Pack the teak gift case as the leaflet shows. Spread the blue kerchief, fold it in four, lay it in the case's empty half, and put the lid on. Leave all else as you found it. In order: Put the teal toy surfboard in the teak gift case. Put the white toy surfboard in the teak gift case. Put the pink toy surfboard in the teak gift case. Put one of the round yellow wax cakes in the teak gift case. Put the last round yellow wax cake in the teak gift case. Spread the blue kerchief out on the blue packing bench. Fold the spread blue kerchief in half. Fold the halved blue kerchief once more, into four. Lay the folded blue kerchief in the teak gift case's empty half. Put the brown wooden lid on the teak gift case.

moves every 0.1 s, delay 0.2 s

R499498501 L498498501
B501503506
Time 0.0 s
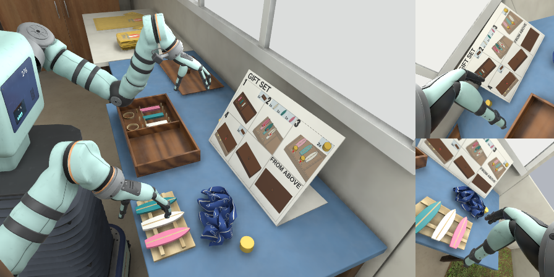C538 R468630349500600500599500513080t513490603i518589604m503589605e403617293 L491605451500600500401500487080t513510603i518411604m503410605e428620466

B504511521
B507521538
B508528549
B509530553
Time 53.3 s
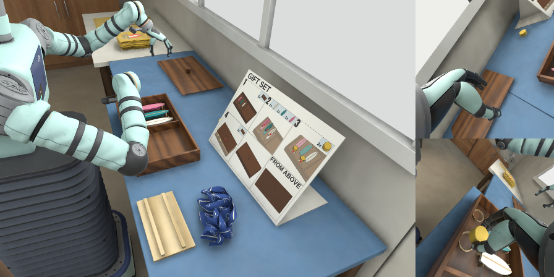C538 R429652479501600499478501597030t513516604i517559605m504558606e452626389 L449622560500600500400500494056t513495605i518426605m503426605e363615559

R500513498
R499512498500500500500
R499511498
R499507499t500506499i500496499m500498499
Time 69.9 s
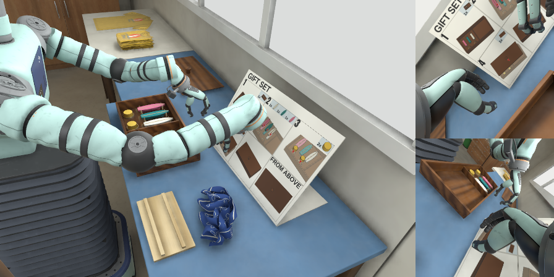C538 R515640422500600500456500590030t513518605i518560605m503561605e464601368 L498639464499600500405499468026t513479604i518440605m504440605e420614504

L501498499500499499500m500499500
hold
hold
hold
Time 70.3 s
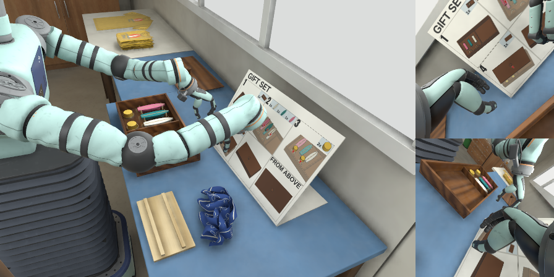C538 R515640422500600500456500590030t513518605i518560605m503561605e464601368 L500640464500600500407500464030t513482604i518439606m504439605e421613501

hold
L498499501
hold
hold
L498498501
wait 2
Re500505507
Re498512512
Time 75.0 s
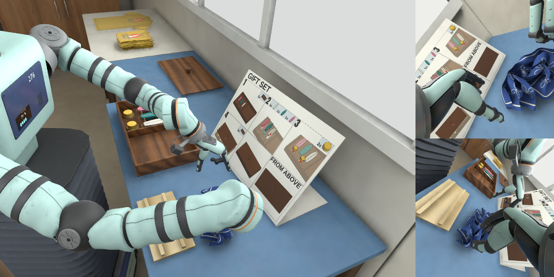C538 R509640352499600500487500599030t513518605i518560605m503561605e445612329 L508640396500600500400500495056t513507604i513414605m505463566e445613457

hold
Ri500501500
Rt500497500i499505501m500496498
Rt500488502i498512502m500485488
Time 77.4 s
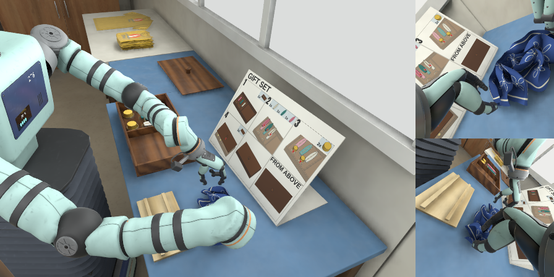C538 R508652351500600500487500599013t513521605i513558606m505536562e442618330 L508656395500600500400500497019t513483605i513439605m505464562e442618457

R499516501t500500499i500499500m500501500 L498514501t500496500i500504500m500499500
R499514501t500505499i500496499m500500499 L499508501t500496500i500502501
R498512501t501509498i501494498m500500497 L499501501m500500501
R498506501t500499501i500502501m500500501 Lt500496499i500504499
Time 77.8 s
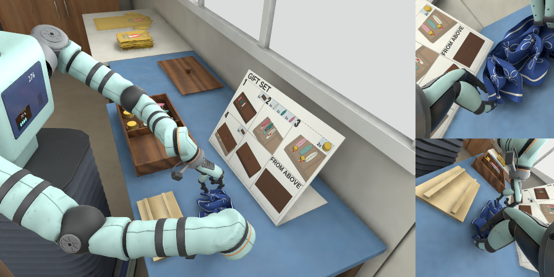C538 R508661351500600500485499599008t513524603i513552605m505537562e442619332 L508662396500600500400500497011t513478604i513444605m505463562e441620457

Rt500498501i500502501m500500501 Lt501490498i501510497m500500497
Rt500502500i500497499m500500501 Lt501488497i502512496m500500497
Rt500510497i501489496m500500497 Li501509497
Rt501511497i502489496 Lt500494498i500506498m500500497
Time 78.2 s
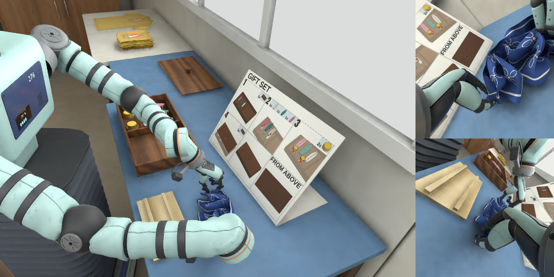C538 R508663351500600500485500599005t513526604i513551605m505536562e442619332 L508662396500600500400500497000t514470603i514453603m505463560e441620457

Rt499500501i499502502m500500502 Lt500495499i500504499
Rm500500503 Lm500500497
Rt500498501 Li501505499m500500497
Rt501506499i501495498m500500498 Lt500494498i501506498
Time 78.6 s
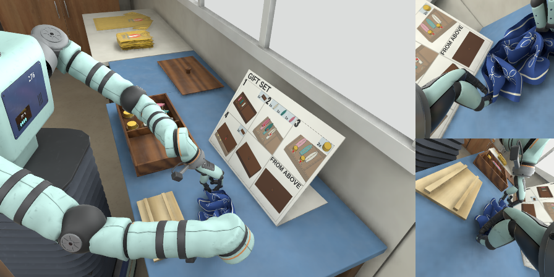C538 R508663351500600500485500599000t513530604i513548605m505536562e442619332 L508662396500600500400500497000t513467602i514455603m505463556e441620457

Rt501512496i502488495 Lt500493498i501507498m500500498
Rt500499501i500501501m500500501 Lm500499498
Rt500498501i500501501m500500502
Rt500504499i501496499m500500499 Lt500491497i501508497
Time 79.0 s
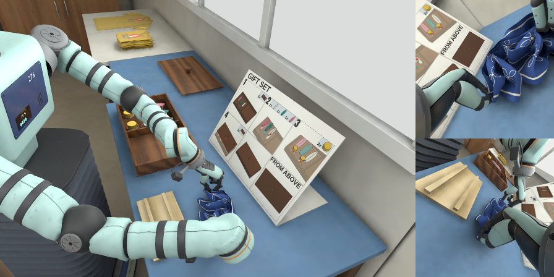C538 R508663351500600500485500599000t513533603i514546604m505536561e442619332 L508662396500600500400500497000t513467603i514456603m505463554e441620457

Rt501511496i502489495 Lt501491497
Rm500500497 Lm500500499
Rm500500497
hold
Rm500500497
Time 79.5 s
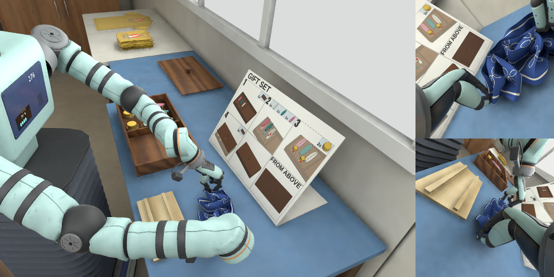C538 R508663351500600500485500599000t514534603i514544604m505536559e442619332 L508662396500600500400500497000t513467603i514456604m505462553e441620457

hold
Rm500500497
hold
Rm500500498
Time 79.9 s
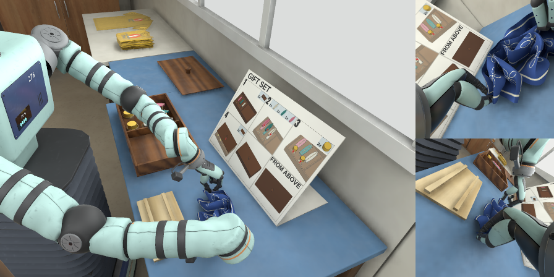C538 R508663351500600500485500599000t514535603i514544604m506537555e442619332 L508662396500600500400500497000t513467603i514456604m505462552e441620457

R497497500m500501498
L499498500
hold
hold
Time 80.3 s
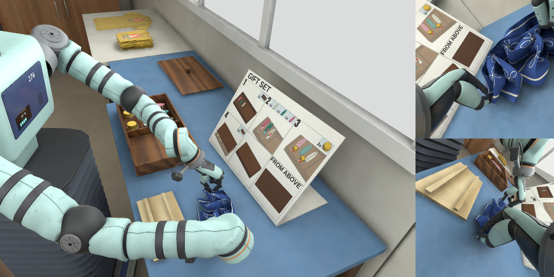C538 R508663351500600500485500599000t514534603i514544604m506538553e442620332 L508662395500600500400500497000t513467603i514456604m505462552e441620456

hold
hold
hold
hold
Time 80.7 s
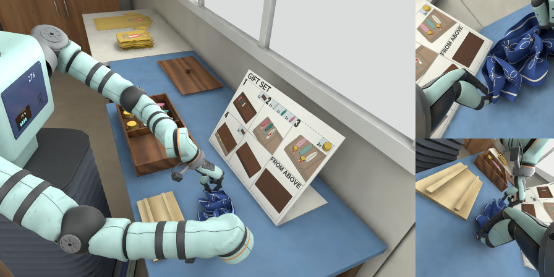C538 R508663351500600500485500599000t514534603i514544604m506538553e442619332 L508662395500600500400500497000t513467603i514456604m505462552e441620456

hold
hold
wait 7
Ri501491497
hold
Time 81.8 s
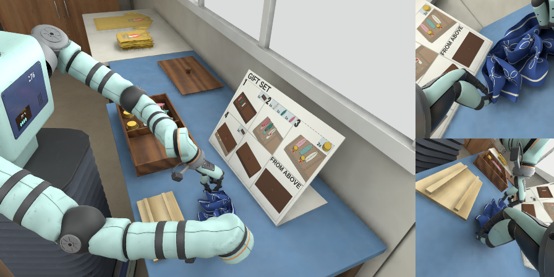C538 R508663351500600500485500599000t514534603i514543604m506538553e442619332 L508662395500600500400500497000t513467603i514456604m505462552e441620456

hold
hold
Ri502491496
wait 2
R499490502500501500500 L498490503
R502478503500503500500 L498479504e505494506
R504469504500505500500 L498471505500501500500e506491507
R504465505500507500500 L498467507500501500500e506491506
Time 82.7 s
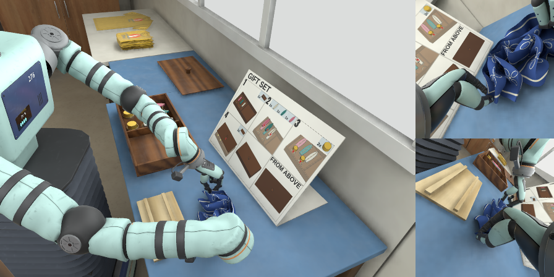C538 R508660351500600500487500599000t514534603i515543604m506538553e442619331 L508660396500600500400500497000t513467603i514456604m505462552e442619458

R504465505499508500500 L498466508500501500500
R504468504500509500500 L498467508500502500500
R504467503500513500500 L498468509500504500500
R504467503500516500500 L499468509500506500500e508487511
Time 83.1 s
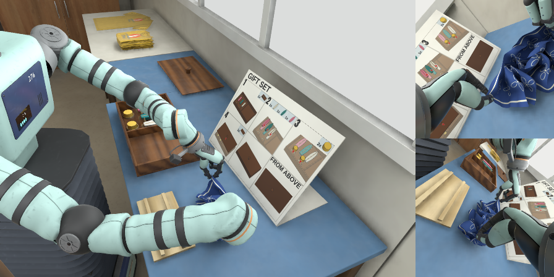C538 R511644353500600500500500600000t514534603i515543604m506538553e443616329 L507644399500600500400500499000t513467603i514456604m505462552e444616461

R503467502500518500500 L499467511500506500500e509483513
R503466503501518500500e501495498 L499466512500506501500
R504466502501518499500 L499466511500507501500
R504466502500518500500 L499467511500507500500
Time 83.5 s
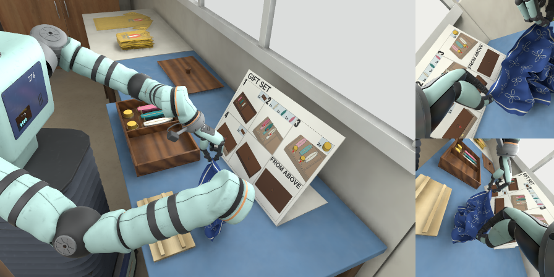C538 R513630354500600500526500597000t514534603i515543604m506538553e443614327 L507630403500600500400500509000t513467603i514456604m505462552e447610466

R504466502500518500500 L499466512500506500500
R504466502500518500500 L499466512500506500500
R503467502500518500500 L499467511500507500500
R503467503500518499500 L499466512500507500500
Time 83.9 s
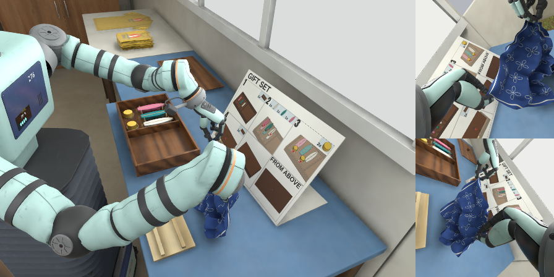C538 R516616354500600500552500586000t514534603i515543604m506538553e444609324 L507616408500600500402500519000t513467603i514456604m505462552e449604470

R503468504500518499500e506487503 L499468514500506500500e505479511
R501470507500518500500e507487505 L498471515500506500500e504480513
R497472514500516500500 L497473520500507500500
R494474520500513500500 L496474525500507501500
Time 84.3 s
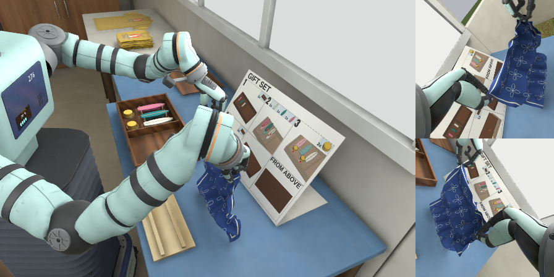C538 R517602356500600500574500568000t514534603i515543604m506538553e446603324 L507602413501600500404501529000t513467603i514456604m505462552e451596475

R490478527500510500500 L496478532500506500500
R485483534500507500500 L494483538500505500500
R482486539500506500500 L493486542500505500500
R482488541500505500500e507495516 L493488542500505501500
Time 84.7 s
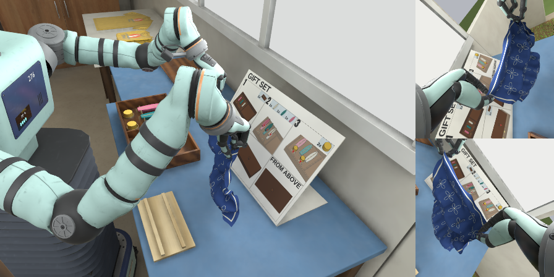C538 R513593367500600500584500555000t514534603i515543604m506538553e449599326 L505593427501600500407501538000t514467603i514456604m505462552e450593486

R482488541501505500500e507494518 L493489541500505501500
R481488540501505500500e507491517 L494490541500505500500
R481488539500505500500e507488518 L494489540500505500500
R482489538500505500500e507487519 L493489539501505501500
